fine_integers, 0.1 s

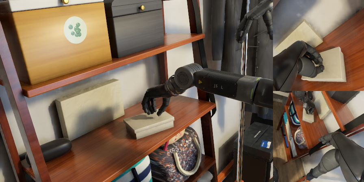R 258 -159 274, 0 0 -100, 100 0 0, 96, tips 15 -12 123, 21 106 124, 4 106 125, -13 107 122, -28 104 102. L 664 -40 69, 21 -18 -96, -71 65 -27, 8, tips 15 -35 124, 21 -58 125, 4 -58 125, -13 -59 122, -28 -61 109. Camera 698 806 466, 3 -94 -34, -99 0 -11
25830,-15890,27360,-22217,-22189,-31,9600,1494,-1194,12309,2112,10563,12425,394,10617,12531,-1255,10667,12163,-2815,10435,10223,66407,-3999,6912,-12013,27454,-3751,834,1529,-3482,12450,2105,-5818,12528,435,-5815,12475,-1256,-5897,12169,-2805,-6059,10922

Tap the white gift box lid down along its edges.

25760,-15959,27360,-22224,-22196,-40,9600,1493,-1193,12310,2112,10562,12425,393,10616,12531,-1256,10666,12164,-2815,10434,10224,64309,-6737,6280,-11437,27863,-3858,813,1548,-3439,12487,2104,-5831,12533,436,-5820,12472,-1258,-5892,12171,-2799,-6057,10923
